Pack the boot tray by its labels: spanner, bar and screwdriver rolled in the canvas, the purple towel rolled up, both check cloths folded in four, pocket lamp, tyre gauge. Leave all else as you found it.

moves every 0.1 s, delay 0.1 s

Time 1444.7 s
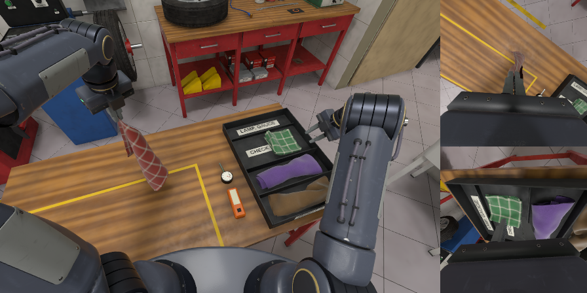C552 R591662387460589520531534411030e573571321 L428602352480597515565502576002e434532266 E500552

L512486490503484502500e507497495
L511487490503485502500
L509488491502487501500
L506491494501491501500
R499499499 L504494496501494501500
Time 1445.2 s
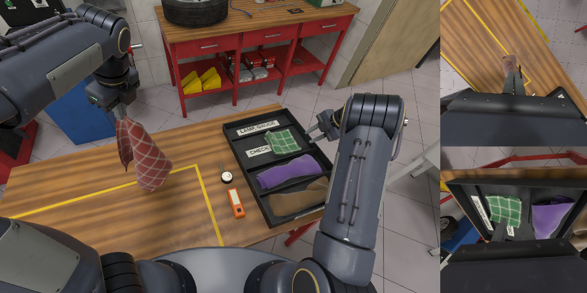C552 R591662387460589520531534411030e572571321 L434595347473595513542500591002e436531263 E500552

L502497497500496500500
hold
L499500499500500500500
hold
hold
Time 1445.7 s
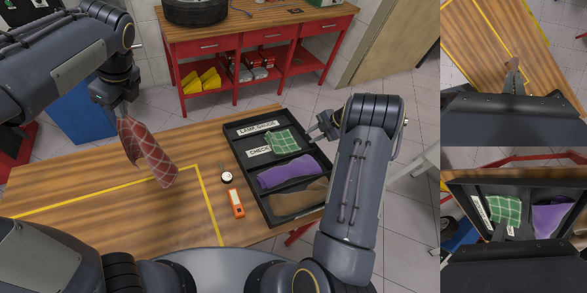C552 R590662387460589520531534411030e572571321 L435593346471595511535500594002e437531263 E500552

L499499498
hold
hold
hold
hold
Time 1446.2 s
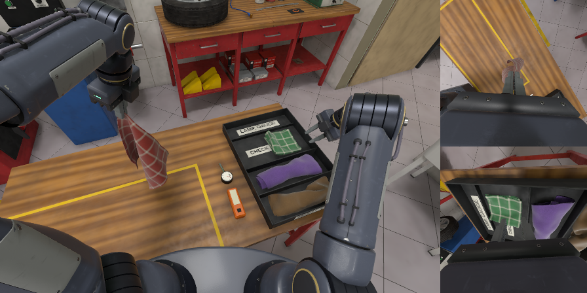C552 R590662387460589520531534411030e572571321 L435593346471595511535499594002e437531263 E500552

hold
hold
hold
hold
hold
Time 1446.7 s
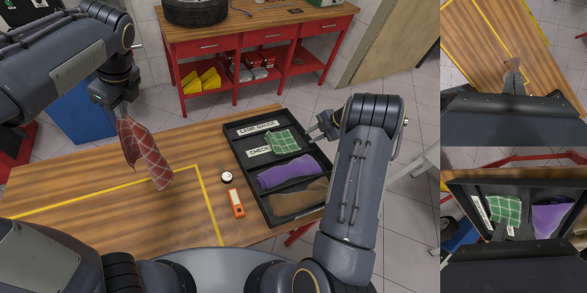C552 R590662387460589520531534411030e572571321 L435593346471595511535499594002e437531263 E500552

hold
hold
hold
hold
hold
